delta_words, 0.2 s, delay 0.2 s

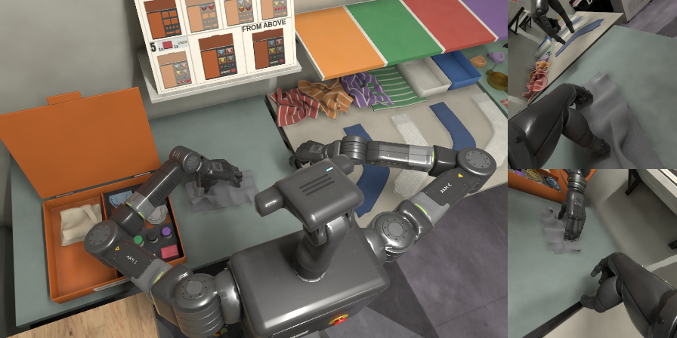R 224 998 602, -6 100 4, -86 -7 50, 28, tips 15 17 125, 15 76 125, 6 43 74, -10 40 66, -21 40 59. L -31 1087 573, 2 100 1, -96 2 -27, 96, tips 15 12 123, 21 -101 125, 4 -100 125, -13 -101 122, -28 -100 105. Base. Camera 1901, 6 86 51, 100 -7 0

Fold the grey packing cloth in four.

R right 0 close 1t500500500i501499500m500500500r500500499l500500500 L left 1 up 9 near 1 tipaway 0 close 4t500493502i500500499m499498500r500500500l500499499 B500500500
